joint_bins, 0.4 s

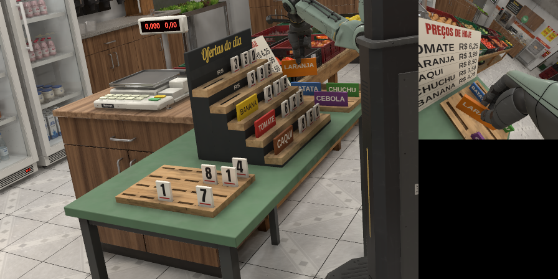R joints -30 -2 117 -29 -89 45, 512 145 981, 3 -1 -100, 93 -36 3, 3, tips 19 44 149, 31 66 150, 8 67 150, -13 51 67. Torso joints 787. Base. Camera -1482 641 1391, 95 -6 -32, -10 -99 -13

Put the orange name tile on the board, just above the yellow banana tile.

112 108 179 139 109 96 0 128 128 128 128 128 128 128 128 128 128 128 128 128 128 128 128
